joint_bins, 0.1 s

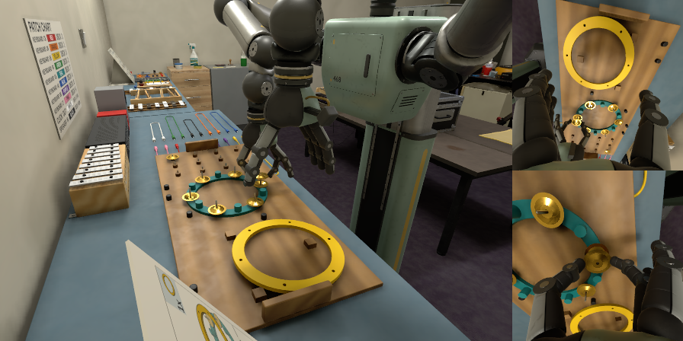R joints 112 6 -112 106 -64 17 24, 437 25 877, -3 1 -100, -96 26 3, 37, tips 0 -28 145, 23 83 143, 0 26 147, -23 80 144. L joints 136 43 -128 107 -77 29 -34, 510 281 1013, 0 0 -100, 100 0 0, 126, tips 0 76 145, 23 -74 147, 0 -74 147, -23 -74 147. Torso joints 660. Base. Camera 769 685 1239, -39 -81 -43, -90 44 0

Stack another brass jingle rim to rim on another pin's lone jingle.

128 127 125 128 131 127 129 44 128 128 128 128 128 128 128 128 128 128 128 128 127 128 128 128 129 127 128 255 128 128 128 128 128 128 128 128 128 128 128 128 130 128 128 128
